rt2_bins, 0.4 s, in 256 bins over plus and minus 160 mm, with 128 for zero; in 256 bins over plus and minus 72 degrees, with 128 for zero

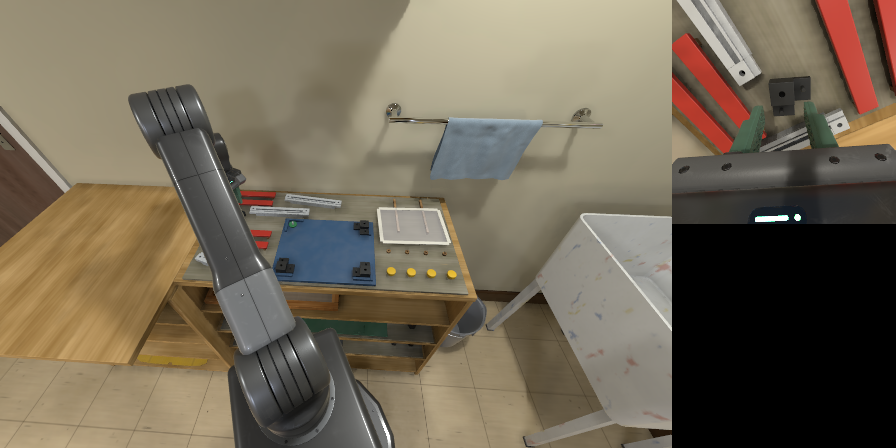R 704 45 847, 0 0 -100, -65 76 0, 42. Base. Camera -92 -29 1486, 65 -26 -72, -37 -93 0

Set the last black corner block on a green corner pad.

0 128 128 124 128 128 128 157 128 128 128
